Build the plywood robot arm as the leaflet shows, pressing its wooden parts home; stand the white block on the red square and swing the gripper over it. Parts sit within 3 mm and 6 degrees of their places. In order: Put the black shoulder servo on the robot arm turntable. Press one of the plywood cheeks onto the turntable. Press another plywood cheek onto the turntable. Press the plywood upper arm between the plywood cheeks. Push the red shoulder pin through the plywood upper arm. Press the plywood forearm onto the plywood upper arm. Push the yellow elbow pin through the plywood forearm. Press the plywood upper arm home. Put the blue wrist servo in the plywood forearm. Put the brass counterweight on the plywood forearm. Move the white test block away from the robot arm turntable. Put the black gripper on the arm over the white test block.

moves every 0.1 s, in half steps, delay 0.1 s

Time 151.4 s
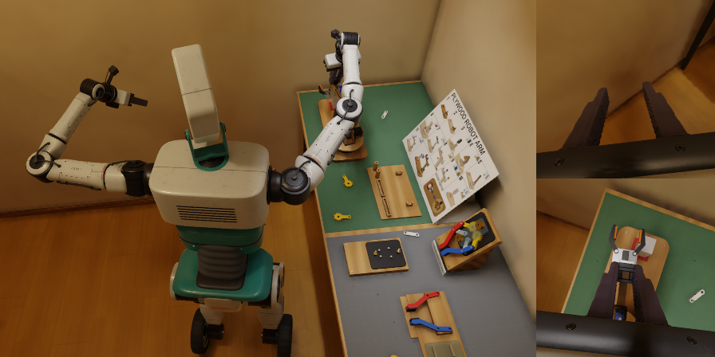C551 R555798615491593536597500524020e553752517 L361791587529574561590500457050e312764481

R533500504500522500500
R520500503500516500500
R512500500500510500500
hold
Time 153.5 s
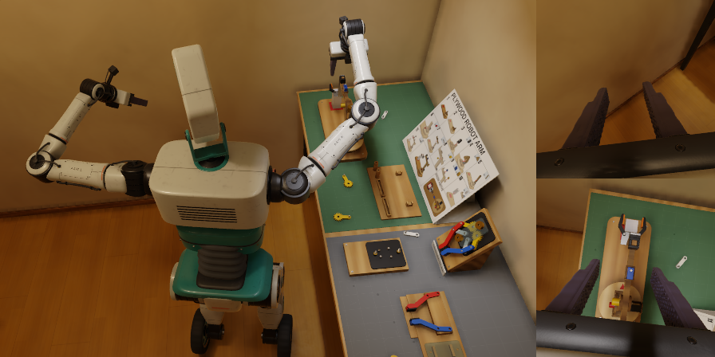C551 R559775598499593538600498507074e563743506 L361791587529574561590500457050e312764481

R492484479
R496494491
hold
hold
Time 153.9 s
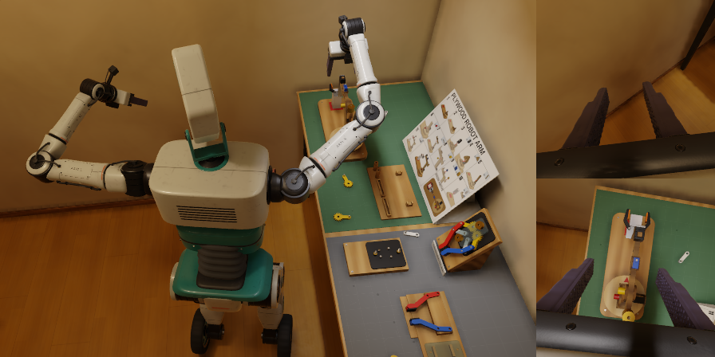C551 R557771594498593537600499508090e566742502 L361791587529574561590500457050e312764481

hold
hold
R500500500
hold
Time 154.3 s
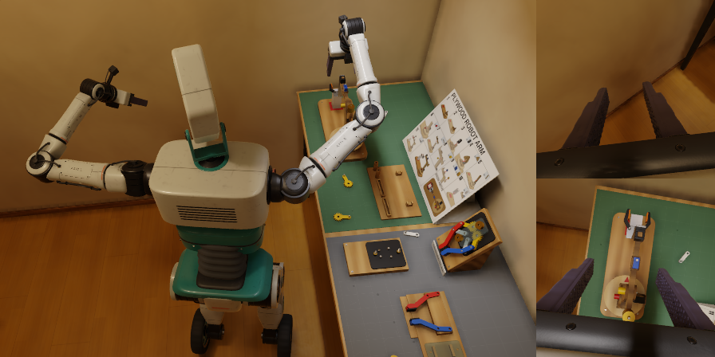C551 R557771594497593537600500508090e566742502 L361791587529574561590500457050e312764481

hold
hold
hold
hold
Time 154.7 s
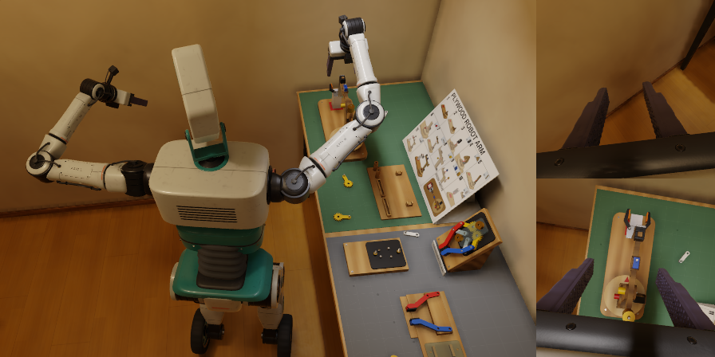C551 R557771594497593537600500508090e566742502 L361791587529574561590500457050e312764481

done
